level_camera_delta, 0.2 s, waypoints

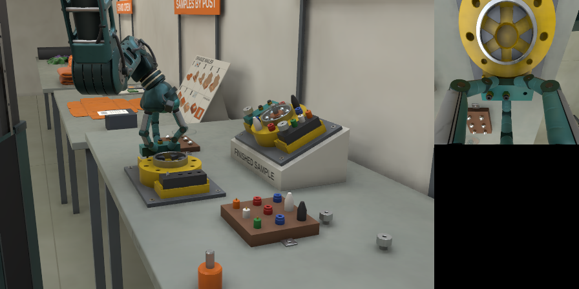R -143 326 1173, 0 100 4, -99 -1 16, 40, tips 0 -25 149, 21 12 149, -32 18 152. Base. Camera 400, 0 27 96, 100 0 0

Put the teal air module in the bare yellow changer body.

R499505500500500500485t500507497i489493494m524485489 B500500500
